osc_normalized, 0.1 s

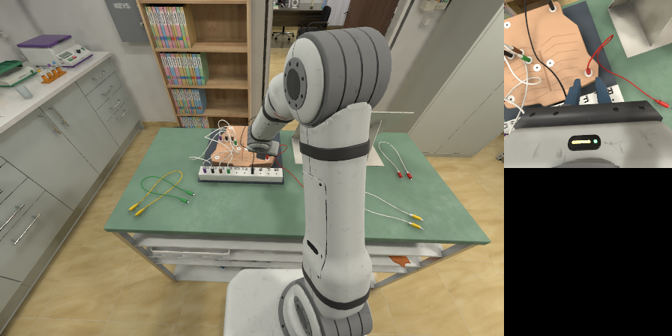R 599 92 123, 55 -16 -82, -28 -96 0, 27. Base. Head 0 48. Camera 4 150 690, 67 0 -74, 0 -100 0

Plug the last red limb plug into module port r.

[-0.034, -0.038, 0.045, -0.070, 0.043, 0.027, 0.45, 0.000, 0.000, 0.000, 0.000, 0.000]
